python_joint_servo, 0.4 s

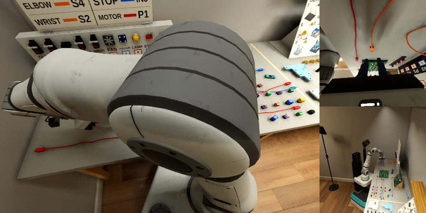R joints -91 21 98 -26 90 143, 152 424 85, 45 -43 -78, 70 71 1, 25. Torso joints 278. Base. Head 21 56. Camera -10 176 498, 52 20 -83, 36 -93 0
arm.servo_j([-1.588, 0.368, 1.716, -0.461, 1.570, 2.494])
arm.gripper.move(0.025)
torso.move(0.278)
base.move(0.000, 0.000, 0.000)
head.move(0.365, 0.976)

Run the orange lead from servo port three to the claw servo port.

arm.servo_j([-1.539, 0.365, 1.801, -0.447, 1.486, 2.528])
head.move(0.364, 0.976)
